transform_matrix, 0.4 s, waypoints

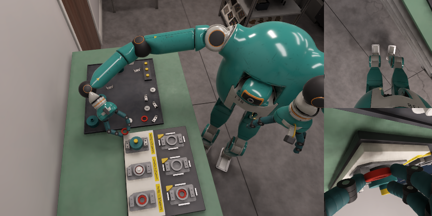R 499 -435 68, 16 79 -59, -91 34 21, 26, tips 0 -23 146, 12 22 146, -12 18 146. L 363 85 307, 0 0 -100, 0 -100 0, 126, tips 0 75 145, 12 -74 147, -12 -74 147. Base. Camera 779 -90 916, -47 -26 -85, -49 87 1
right matrix: -0.370 -0.915 0.161 0.499 -0.503 0.343 0.793 -0.435 -0.781 0.213 -0.587 0.068; gripper: 0.026; thumb: 0.000 -0.023 0.146; index: 0.012 0.022 0.146; middle: -0.012 0.018 0.146
left matrix: 1.000 -0.001 0.001 0.363 -0.001 -1.000 0.002 0.085 0.001 -0.002 -1.000 0.307; gripper: 0.126; thumb: 0.000 0.075 0.145; index: 0.012 -0.074 0.147; middle: -0.012 -0.074 0.147
base: 0.000 0.000 0.000

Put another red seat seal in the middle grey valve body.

right matrix: -0.483 -0.867 0.119 0.473 -0.750 0.481 0.454 -0.469 -0.451 0.130 -0.883 0.081; gripper: 0.011; thumb: 0.000 -0.020 0.145; index: 0.012 0.019 0.145
left matrix: 1.000 -0.001 0.001 0.362 -0.001 -1.000 0.002 0.085 0.001 -0.002 -1.000 0.307
